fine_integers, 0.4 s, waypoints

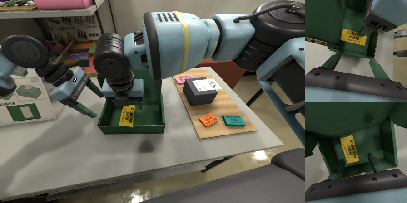R 490 8 106, 17 -4 -99, -24 -97 0, 69. L 517 124 117, -9 -41 -91, -98 20 0, 86. Base. Head -13 48. Camera 216 -16 424, 65 -15 -75, -22 -98 0
49009,759,10626,30904,-3689,2680,6931,51686,12393,11728,17560,-21504,3885,8563,0,0,0,-2207,8419

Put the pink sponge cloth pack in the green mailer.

45575,-15390,11476,29725,-7725,2684,6931,51682,12335,11741,17569,-21508,3861,8563,-2,-14,-1,-2201,8422
